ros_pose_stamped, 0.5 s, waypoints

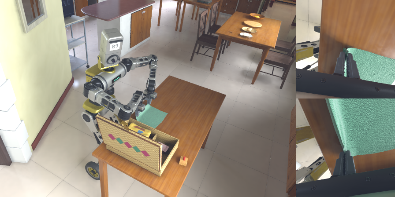R 279 54 43, -2 0 -100, 100 0 -2, 3. L 281 255 43, -3 0 -100, 100 -1 -3, 7. Base. Camera 967 -1192 1287, -35 72 -60, 87 49 8
right_pose: {position: {x: 0.2786, y: 0.0543, z: 0.0432}, orientation: {x: -0.709, y: -0.706, z: 0.008, w: 0.009}}
right_gripper: {position: 0.0025}
left_pose: {position: {x: 0.2811, y: 0.2546, z: 0.0425}, orientation: {x: -0.709, y: -0.705, z: 0.009, w: 0.009}}
left_gripper: {position: 0.0065}
base: {forward: 0.0000, left: 0.0000, turn_left: 0.000}

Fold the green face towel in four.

right_pose: {position: {x: 0.3172, y: 0.0527, z: 0.0822}, orientation: {x: -0.708, y: -0.705, z: 0.032, w: 0.035}}
right_gripper: {position: 0.0034}
left_pose: {position: {x: 0.3198, y: 0.2549, z: 0.0803}, orientation: {x: -0.708, y: -0.704, z: 0.031, w: 0.033}}
left_gripper: {position: 0.0055}
